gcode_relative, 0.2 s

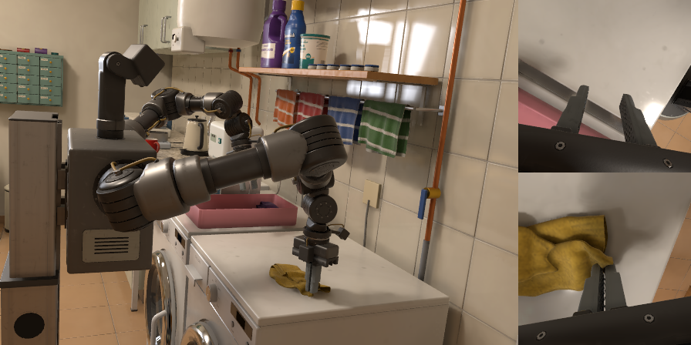R 533 -180 874, 1 -1 -100, 39 -92 2, 4. L 520 300 1024, 13 -35 -93, -93 -36 0, 40. Base. Camera -50 -1242 1375, 36 92 -18, 93 -35 8

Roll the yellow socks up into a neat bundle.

T1 G91 G1 X-3.0 Y7.0 Z13.9 A-1.1 B-0.5 C-1.7 S5.4
